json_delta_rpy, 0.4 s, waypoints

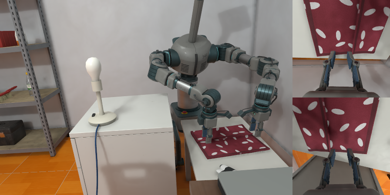R 676 -98 512, -20 0 -98, 98 1 -20, 35. L 675 144 512, -21 0 -98, -98 -1 21, 34. Base. Camera 1527 -421 1031, -95 6 -32, 9 99 -9

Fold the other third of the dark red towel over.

{"right": {"position": {"x": 31.3, "y": 0.0, "z": 11.2}, "rotation": {"roll": 0.3, "pitch": -11.3, "yaw": 0.0}}, "left": {"position": {"x": 33.2, "y": -0.2, "z": 11.1}, "rotation": {"roll": 0.4, "pitch": -11.8, "yaw": -0.1}}, "base": {"forward": 0.0, "left": 0.1, "turn_left": 0.0}}
